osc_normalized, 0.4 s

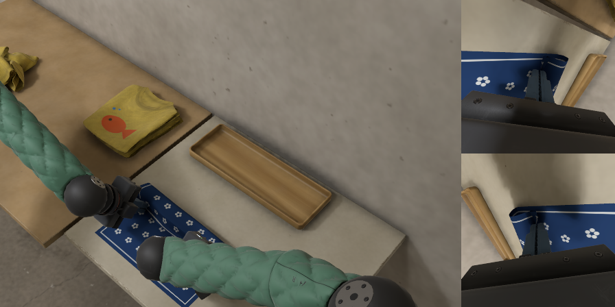R 617 -56 21, 62 1 -79, -79 -1 -62, 2. L 615 168 19, 61 1 -79, 79 1 61, 2. Camera 148 -572 1156, 48 46 -75, 68 -74 -1

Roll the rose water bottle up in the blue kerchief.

[0.018, 0.002, -0.003, 0.000, 0.000, 0.000, 1.00, 0.017, 0.002, -0.001, 0.007, -0.008, 0.001, 1.00]
